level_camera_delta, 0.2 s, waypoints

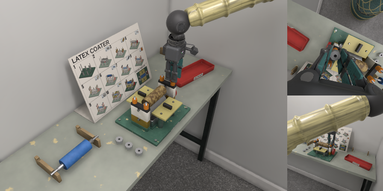R 123 610 880, 0 100 1, -51 1 -86, 27. Base. Camera 792, 0 63 77, 100 0 0

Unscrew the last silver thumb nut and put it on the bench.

R500500499500500500473
